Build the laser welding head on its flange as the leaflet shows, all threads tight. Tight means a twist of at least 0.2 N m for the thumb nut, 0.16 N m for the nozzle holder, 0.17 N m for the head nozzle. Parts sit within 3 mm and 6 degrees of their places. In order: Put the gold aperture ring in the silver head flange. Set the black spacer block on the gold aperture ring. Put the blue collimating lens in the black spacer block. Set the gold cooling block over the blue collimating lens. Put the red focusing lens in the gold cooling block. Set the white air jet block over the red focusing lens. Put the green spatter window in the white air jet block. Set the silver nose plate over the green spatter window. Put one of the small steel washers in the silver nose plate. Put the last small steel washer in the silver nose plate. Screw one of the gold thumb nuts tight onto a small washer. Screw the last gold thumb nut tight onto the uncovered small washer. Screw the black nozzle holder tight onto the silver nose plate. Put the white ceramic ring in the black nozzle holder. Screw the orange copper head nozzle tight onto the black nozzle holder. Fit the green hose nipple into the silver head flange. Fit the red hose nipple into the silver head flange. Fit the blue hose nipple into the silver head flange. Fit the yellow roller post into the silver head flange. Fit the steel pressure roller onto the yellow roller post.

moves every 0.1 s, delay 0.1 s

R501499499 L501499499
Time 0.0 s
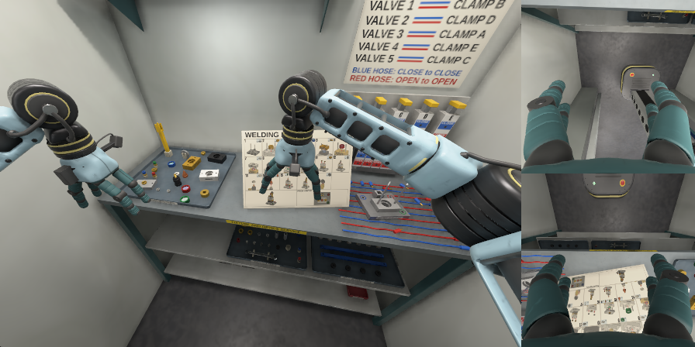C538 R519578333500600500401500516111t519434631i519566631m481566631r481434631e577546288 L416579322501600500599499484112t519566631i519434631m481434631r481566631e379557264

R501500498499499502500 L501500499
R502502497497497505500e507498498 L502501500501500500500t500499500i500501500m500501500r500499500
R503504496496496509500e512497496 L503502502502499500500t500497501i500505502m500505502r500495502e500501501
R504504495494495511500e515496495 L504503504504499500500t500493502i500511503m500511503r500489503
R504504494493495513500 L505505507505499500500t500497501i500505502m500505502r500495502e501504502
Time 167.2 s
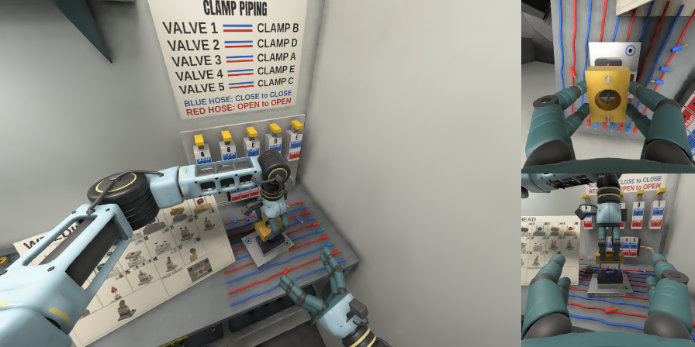C538 R529616301449493586586500551111t519434631i519566631m481566631r481434631e594605187 L509621336500600500449500586047t519531630i519468631m481468631r481531630e436566309

L499507499
L500507499
L499507499
L499506499
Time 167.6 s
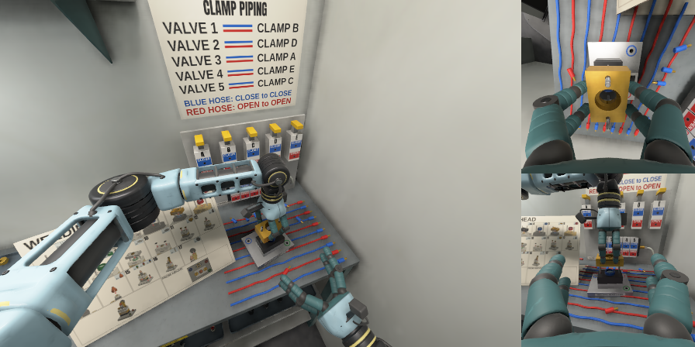C538 R529616301449493586586500551111t519434631i519566631m481566631r481434631e594605187 L509624336500600500449500586047t519531630i519468631m481468631r481531630e437567309

L499506499
L500506499
L500506498
L499506498
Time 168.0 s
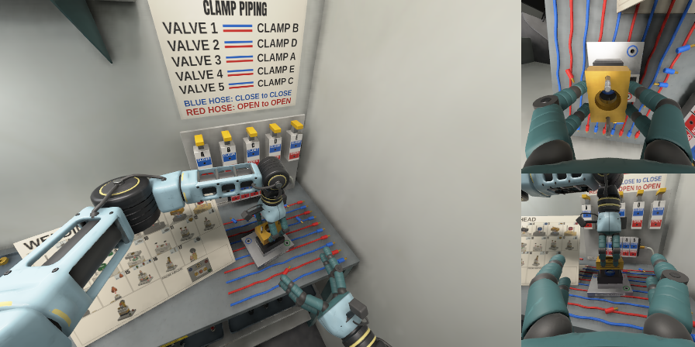C538 R529616301449493586586500551111t519434631i519566631m481566631r481434631e594605187 L509626336500600500449500586047t519531630i519468631m481468631r481531630e437568309

L499506498
L499507498
L500507498
L500507498
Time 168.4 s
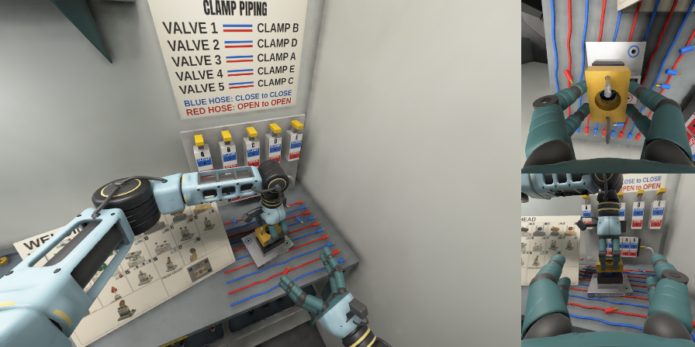C538 R529616301449493586586500551111t519434631i519566631m481566631r481434631e594605187 L509628336500600500449499586047t519531631i519468631m481468631r481531630e437569308

L499506498
L499505498
L499504499
L499503499
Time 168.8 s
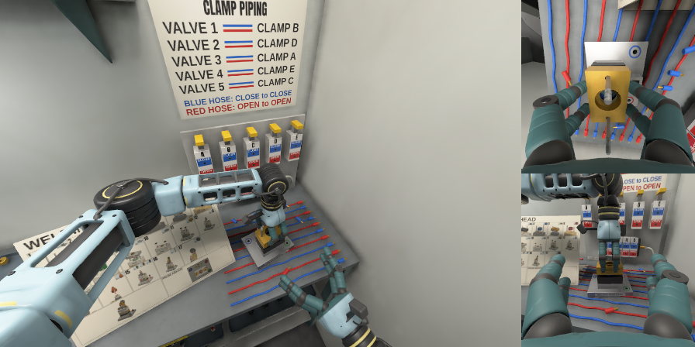C538 R529616301449493586586500551111t519434631i519566631m481566631r481434631e594605187 L509630336500600501449499586047t519531631i519468631m481468631r481531630e437570308

L499502499
L500502499
L500503499
L499503499
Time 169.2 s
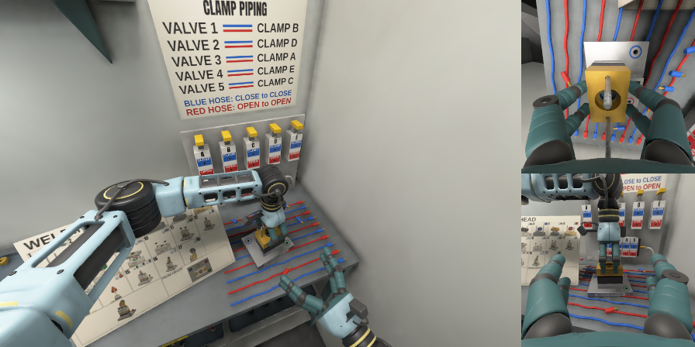C538 R529616301449493586586500551111t519434631i519566631m481566631r481434631e594605187 L509632336500600500449500586047t519531631i519468631m481468631r481531630e437570308

L499503499
L499503499
L499502499
hold
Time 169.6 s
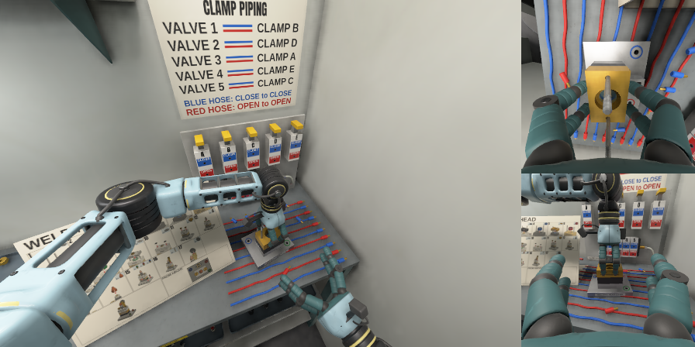C538 R529616301449493586586500551111t519434631i519566631m481566631r481434631e594605187 L509633336500600501449499586047t519531631i519468631m481468631r481531630e437571308

hold
L499499499
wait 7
Lt500476493i500542481m500542481r500460482
Lt500488498i500522494m500522494r500479494
Lt500501500i500499500m500499500r500501500
Lt500502500i500498500m500498500r500502500
Lt500504500i500496500m500496500r500504500
Lt500507500i500493500m500493500r500507500
Lt500508500i500493500m500492500r500508500
